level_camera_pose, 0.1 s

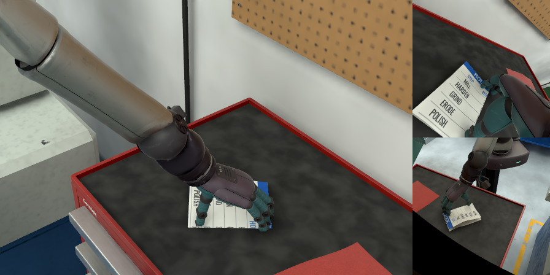R 50 706 701, 0 100 3, 99 0 12, 94, tips 15 -6 125, 21 99 125, 4 108 125, -13 100 122, -28 100 105. Camera 720, 1 60 80, 100 -1 0
R513677425500600503599500512094t500500500i500500500m500500500r500500500l500500500

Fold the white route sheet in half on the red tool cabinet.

R511678425497600503599502512096t500495499i500504500m500503501r500505500l500503498
